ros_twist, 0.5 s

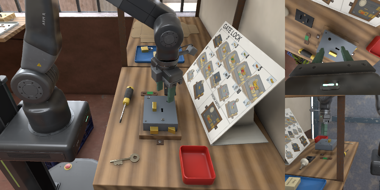R 483 17 117, 2 14 -99, 52 -85 -11, 56. Camera 436 -559 537, -4 80 -60, 100 4 -1

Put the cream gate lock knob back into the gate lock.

twist: {linear: {x: 0.024, y: 0.241, z: -0.031}, angular: {x: 0.46, y: -0.27, z: 1.00}}
gripper: {position: 0.056}
